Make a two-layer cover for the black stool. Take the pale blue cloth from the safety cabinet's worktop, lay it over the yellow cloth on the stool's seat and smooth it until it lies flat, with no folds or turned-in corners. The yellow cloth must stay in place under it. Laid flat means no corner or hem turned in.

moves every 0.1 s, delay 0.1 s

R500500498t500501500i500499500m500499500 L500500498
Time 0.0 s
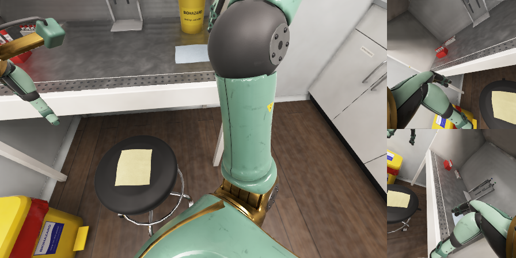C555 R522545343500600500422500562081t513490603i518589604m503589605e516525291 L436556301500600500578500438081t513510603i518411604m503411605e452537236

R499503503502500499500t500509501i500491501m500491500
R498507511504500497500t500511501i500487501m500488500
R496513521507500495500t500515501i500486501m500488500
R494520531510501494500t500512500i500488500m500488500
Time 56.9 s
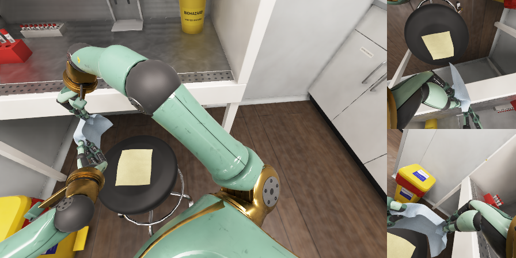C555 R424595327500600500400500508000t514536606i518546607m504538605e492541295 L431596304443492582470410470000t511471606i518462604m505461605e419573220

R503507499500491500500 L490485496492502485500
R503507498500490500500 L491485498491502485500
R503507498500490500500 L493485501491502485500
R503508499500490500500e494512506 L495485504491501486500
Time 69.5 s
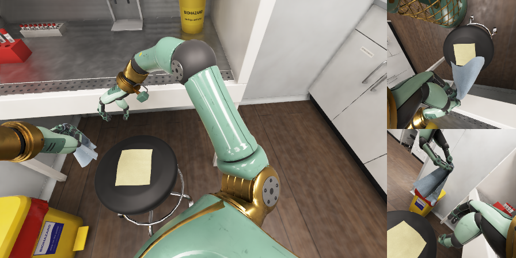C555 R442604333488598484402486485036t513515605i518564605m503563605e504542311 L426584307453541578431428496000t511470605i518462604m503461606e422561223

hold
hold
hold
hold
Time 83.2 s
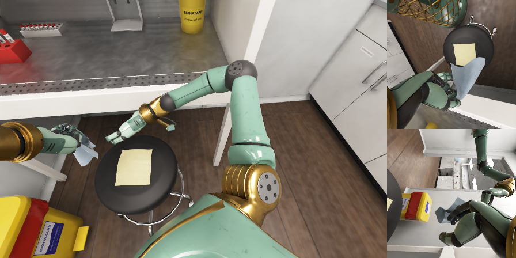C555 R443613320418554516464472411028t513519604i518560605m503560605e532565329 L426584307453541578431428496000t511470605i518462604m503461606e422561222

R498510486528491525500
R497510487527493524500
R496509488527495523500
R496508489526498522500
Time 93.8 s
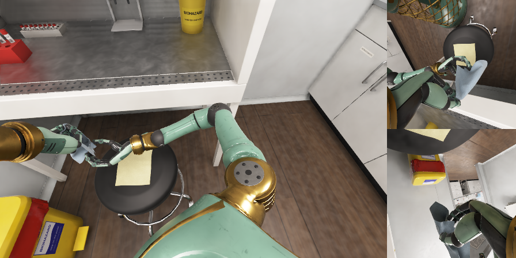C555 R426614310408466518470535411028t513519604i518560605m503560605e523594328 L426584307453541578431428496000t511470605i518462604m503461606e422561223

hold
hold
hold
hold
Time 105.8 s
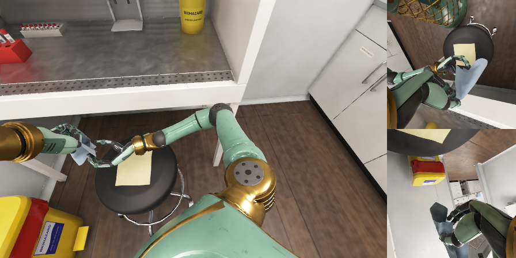C555 R429616310408466518470535411028t513519604i518560605m503560605e525595328 L426584307453541578431428496000t511470606i518462604m503461606e422561223

R515507496
R509504497
hold
hold
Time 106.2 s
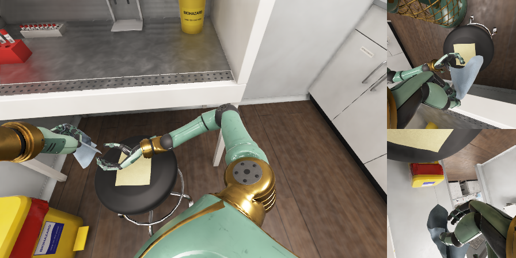C555 R433618309408466518470535411028t513519604i518560605m503560605e528595328 L426584307453541578431428496000t511470606i518462604m503461606e422561223

hold
hold
hold
hold
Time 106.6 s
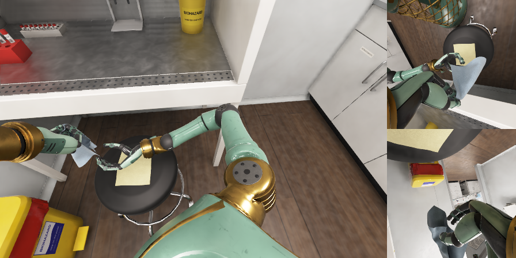C555 R433618309408466518470535411028t513519604i518560605m503560605e528595328 L426584307453541578431428496000t511470606i518462604m503461606e422561223

hold
hold
hold
hold
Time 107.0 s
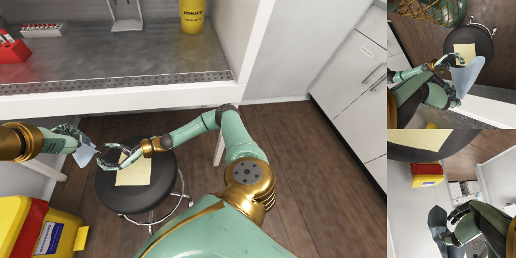C555 R433618309408466518470535411028t513519604i518560605m503560605e528595328 L426584307453541578431428496000t511470606i518462604m503461606e422561223

hold
hold
hold
hold
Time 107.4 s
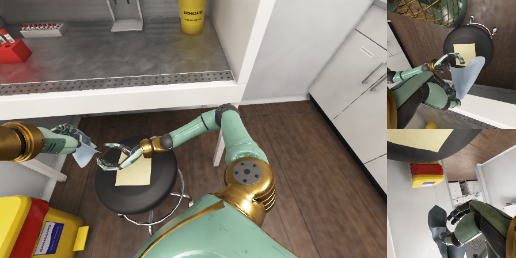C555 R433618309408466518470535411028t513519604i518560605m503560605e528595328 L426584307453541578431428496000t511470606i518462604m503461606e422561223

hold
hold
hold
hold
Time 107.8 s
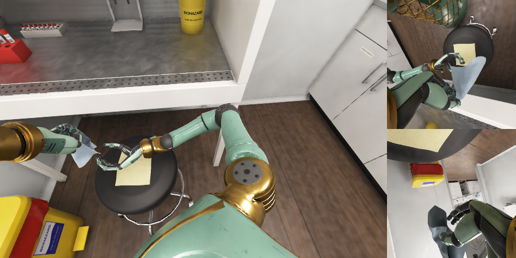C555 R433618309408466518470535411028t513519604i518560605m503560605e528595328 L426584307453541578431428496000t511470606i518462604m503461606e422561223

hold
hold
hold
hold
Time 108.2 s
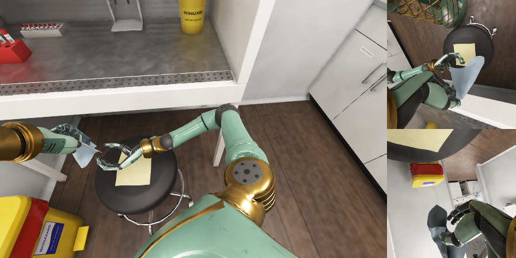C555 R433618309408466518470535411028t513519604i518560605m503560605e528595328 L426584307453541578431428496000t511470606i518462604m503461606e422561223

hold
hold
hold
hold
hold
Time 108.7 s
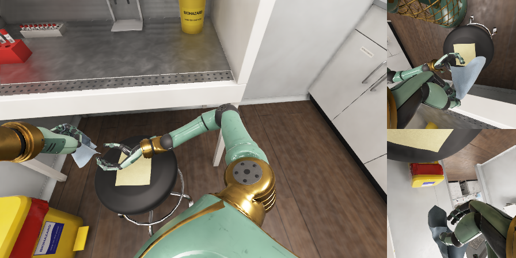C555 R433618309408466518470535411028t513519604i518560605m503560605e528595328 L426584307453541578431428496000t511470606i518462604m503461606e422561223

hold
hold
hold
hold
hold
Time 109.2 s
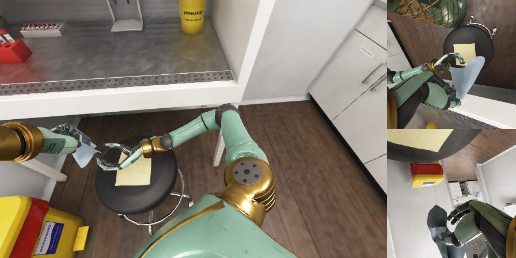C555 R433618309408466518470535411028t513519604i518560605m503560605e528595328 L426584307453541578431428496000t511470606i518462604m503461606e422561223

hold
hold
hold
hold
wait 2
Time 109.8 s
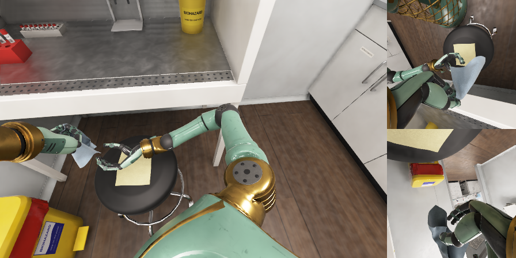C555 R433618309408466518470535411028t513519604i518560605m503560605e528595328 L426584307453541578431428496000t511470606i518462604m503461606e422561223

hold
hold
hold
hold
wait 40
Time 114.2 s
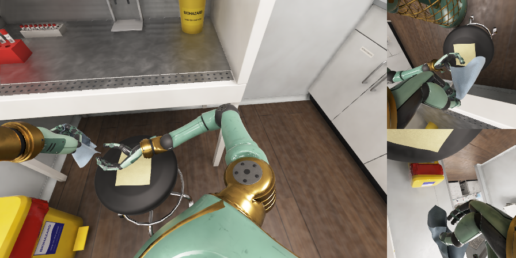C555 R433618309408466518470535411028t513519604i518560605m503560605e528595328 L426584307453541578431428496000t511470606i518462604m503461606e422561223

hold
hold
hold
hold
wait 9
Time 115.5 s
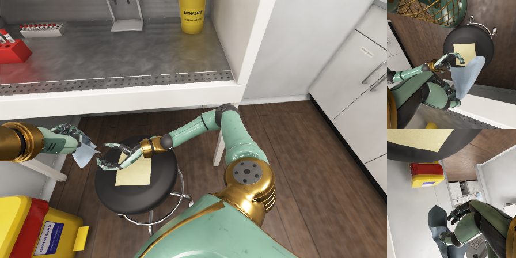C555 R433618309408466518470535411028t513519604i518560605m503560605e528595328 L426584307453541578431428496000t511470606i518462604m503461606e422561223

hold
hold
hold
hold
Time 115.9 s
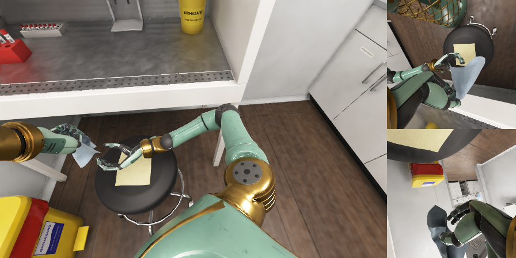C555 R433618309408466518470535411028t513519604i518560605m503560605e528595328 L426584307453541578431428496000t511470606i518462604m503461606e422561223

hold
hold
hold
hold
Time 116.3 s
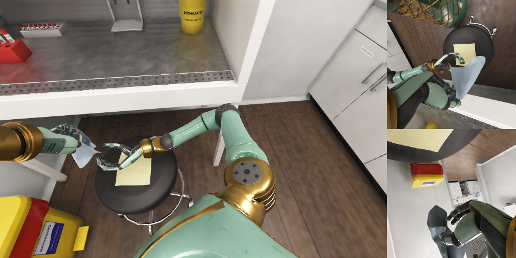C555 R433618309408466518470535411028t513519604i518560605m503560605e528595328 L426584307453541578431428496000t512470606i518462604m503461606e422561223

hold
hold
hold
hold
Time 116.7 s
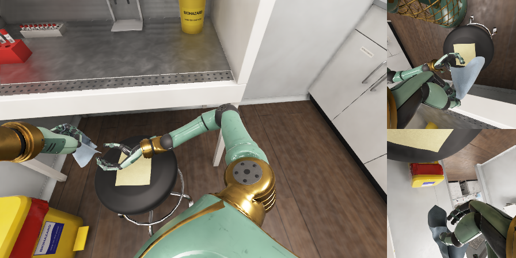C555 R433618309408466518470535411028t513519604i518560605m503560605e528595328 L426584307453541578431428496000t512470606i518462604m503461606e422561223

hold
hold
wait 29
R504498503496496496500
R508496507491492492500
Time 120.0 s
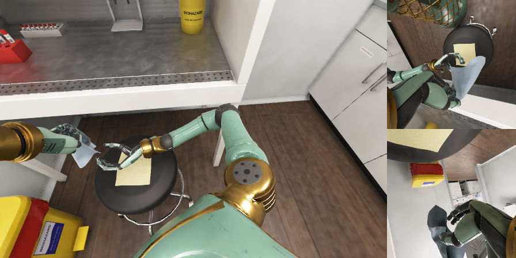C555 R434618310407468516473533410028t513519604i518560605m503560605e528594328 L426584307453541578431428496000t512470606i518462604m503461605e422561223

R509494509489491491500
R507494508488491491500
R504493506488491490500
R500491504488491490500
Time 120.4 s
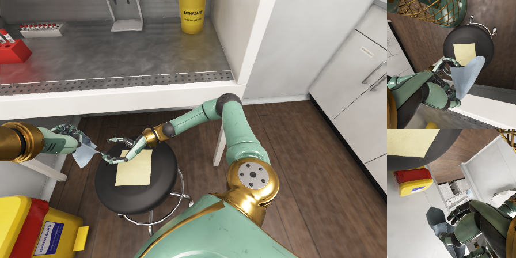C555 R437616313402484507490519402028t513519604i518560605m503560605e528585330 L426584307453541578431428496000t512470606i518462604m503461605e422561222

R496490501489491490500
R492491497491492491500
R489495493494495495500
R486498491
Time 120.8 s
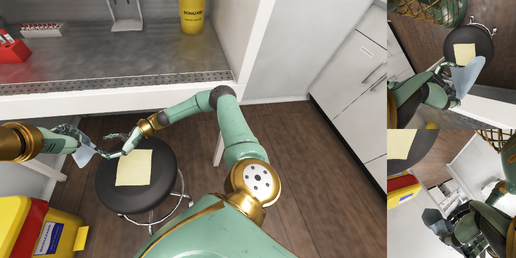C555 R433613313400497497502507400028t513519604i518560605m503560605e522580330 L426584307453541578431428496000t512470606i518462604m503461605e422561222

R486500493
R487501496
R492500498
hold
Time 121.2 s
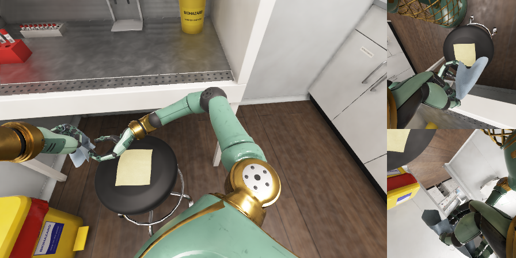C555 R428613311400497497503506400028t513519604i518560605m503560605e517581329 L426584307453541578431428496000t512470606i518462604m503461605e422561222

L501500498
hold
hold
hold
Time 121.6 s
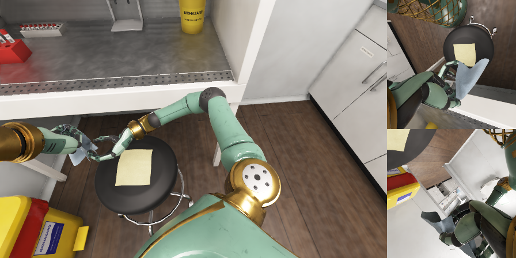C555 R428613311400497497502506400028t513519604i518560605m503560605e517581329 L426584307453541578431428496000t512470606i518462604m503461605e422561222

hold
hold
hold
hold
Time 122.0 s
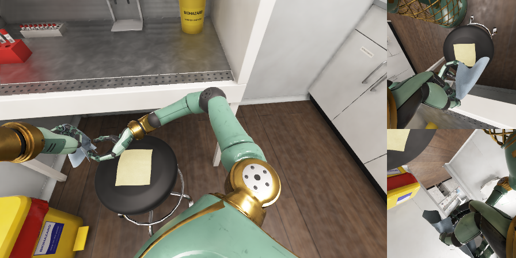C555 R428613311400497497502506400028t513519604i518560605m503560605e517581329 L426585307453541578431428496000t512470606i518462604m503461605e422561222

hold
hold
hold
hold
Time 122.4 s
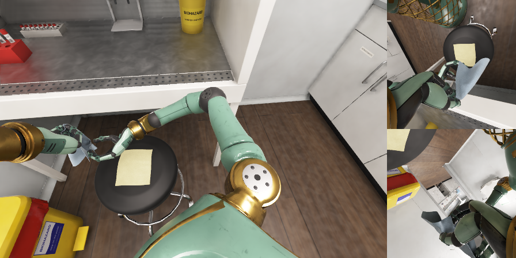C555 R428613311400497497502506400028t513519604i518560605m503560605e517581329 L426585307453541578431428496000t512470606i518462604m503461605e422561222

hold
hold
hold
hold
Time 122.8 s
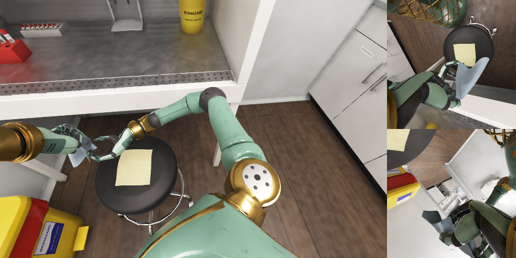C555 R428613311400497497502506400028t513519604i518560605m503560605e517581329 L426584307453541578431428496000t512470606i518462604m503461605e422561222

hold
hold
hold
hold
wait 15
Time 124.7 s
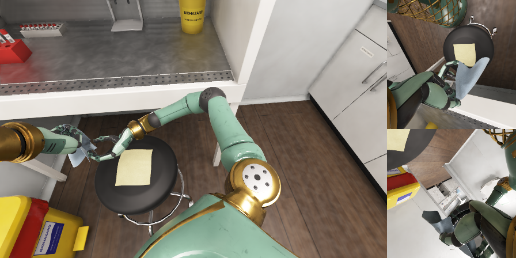C555 R428613311400497497502506400028t513519604i518560605m503560605e517581329 L426584307453541578431428496000t512470606i518462604m503461605e422561222

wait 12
Rt500504500i500496500m500496500
hold
Ri500496500m500496500
Rt500503500i500495500m500496500
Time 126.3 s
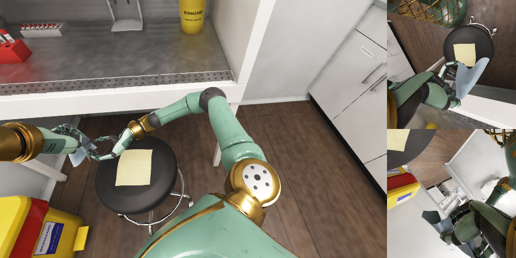C555 R428613311400497497502506400022t513522604i518557605m503556605e517581329 L426584307453541578431428496000t512470606i518462604m503461605e422561222

Rt500503500m500496500
Ri500495500m500496500
Rt500503500i500495500m500495500
Rt500503500i500495500m500495500
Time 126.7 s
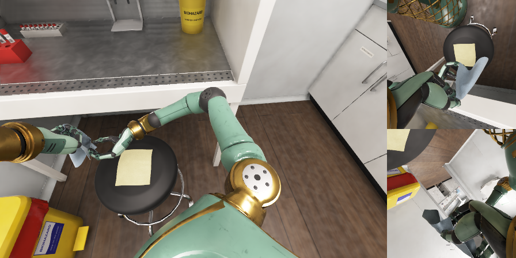C555 R428613311400497497502506400014t513525604i518551605m503552605e517581329 L426584307453541578431428496000t512470606i518462604m503461605e422561222

Rt500503500i500495500m500495500
Rt500503500i500495500m500495500
Rt500503500i500495500m500495500
Rt500504500i500495500m500495500
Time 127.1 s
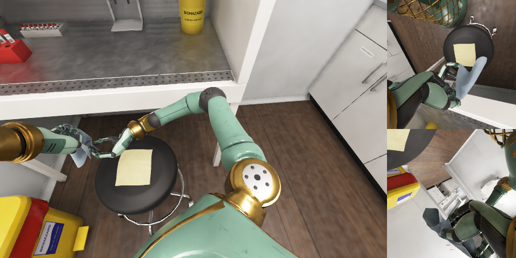C555 R428613311400497497502506400005t513529604i518546606m503546605e517581329 L426584307453541578431428496000t512470606i518462604m503461605e422561222

Ri500494499m500495500
Rt500504500i500494498m500495500
Rt500504500m500495500
Rt500505500
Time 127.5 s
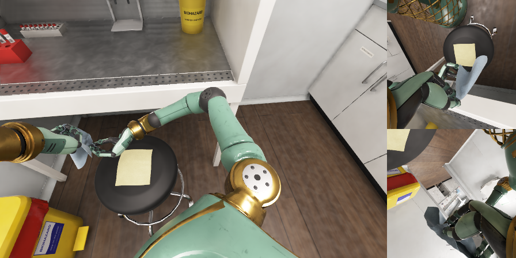C555 R428613311400497497502506400000t513531605i518541605m503540606e517581329 L426584307453541578431428496000t512470606i518462604m503461605e422561222

Rt500506500
Rt500507499
Rt500502499
hold
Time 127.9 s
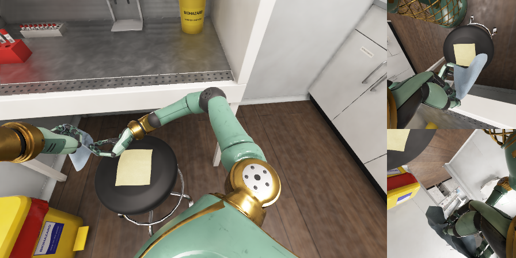C555 R428613311400497497502506400000t513532606i518542605m503539606e517581329 L426584307453541578431428496000t512470606i518462604m503461605e422561222

Rt500508498i499498500m501497499
Rt501514496i499496498m501496498
Rt502519494i499493497m501494497
Ri499492496
